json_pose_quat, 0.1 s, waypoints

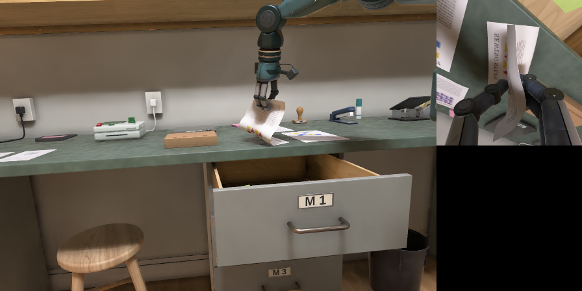R 548 326 299, 29 0 -96, -59 79 -18, 0, tips 0 -7 122, 10 6 122, -10 6 122. Camera -228 532 336, 98 -8 -18, -9 -99 -5
{"arm": {"position": [0.548, 0.326, 0.299], "rotation": [0.137, -0.324, 0.935, -0.048], "gripper": 0.000, "thumb": [0.000, -0.007, 0.122], "index": [0.010, 0.006, 0.122], "middle": [-0.010, 0.006, 0.122]}}

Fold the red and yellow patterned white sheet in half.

{"arm": {"position": [0.547, 0.325, 0.298], "rotation": [0.147, -0.477, 0.862, -0.085], "thumb": [0.000, -0.004, 0.121], "index": [0.010, 0.002, 0.120], "middle": [-0.010, 0.002, 0.120]}}
